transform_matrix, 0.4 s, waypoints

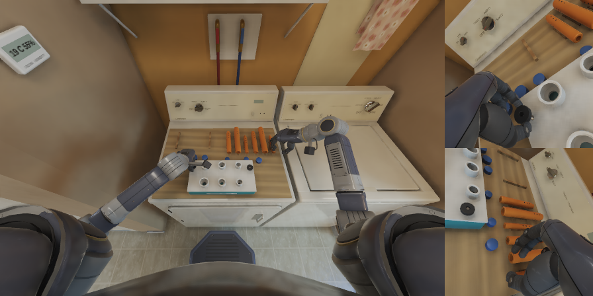R 493 -265 1056, 0 -1 -100, 57 82 -1, 28, tips 14 25 124, 23 68 125, 7 69 126, -10 40 66, -22 39 59. L 434 138 1013, 0 0 -100, -100 1 0, 14, tips 15 -27 124, 15 -67 125, 7 -45 63, -10 -43 56, -22 -42 50. Base. Head 0 55. Camera 106 -1 1627, 57 0 -82, 0 -100 0
right matrix: -0.819 0.574 -0.004 0.493 0.574 0.819 -0.007 -0.265 -0.001 -0.008 -1.000 1.056; gripper: 0.028; thumb: 0.014 0.025 0.124; index: 0.023 0.068 0.125; middle: 0.007 0.069 0.126; ring: -0.010 0.040 0.066; little: -0.022 0.039 0.059
left matrix: -0.006 -1.000 -0.002 0.434 -1.000 0.006 0.004 0.138 -0.004 0.002 -1.000 1.013; gripper: 0.014; thumb: 0.015 -0.027 0.124; index: 0.015 -0.067 0.125; middle: 0.007 -0.045 0.063; ring: -0.010 -0.043 0.056; little: -0.022 -0.042 0.050
base: 0.000 0.000 0.000
head: 0.000 0.959

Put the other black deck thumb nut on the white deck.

right little: -0.021 0.040 0.058
left matrix: -0.007 -1.000 0.002 0.434 -1.000 0.007 -0.002 0.138 0.002 -0.002 -1.000 1.003; gripper: 0.000; thumb: 0.016 -0.036 0.122; index: 0.016 -0.058 0.123; little: -0.021 -0.042 0.050
base: -0.001 0.000 -0.001
head: -0.002 0.959
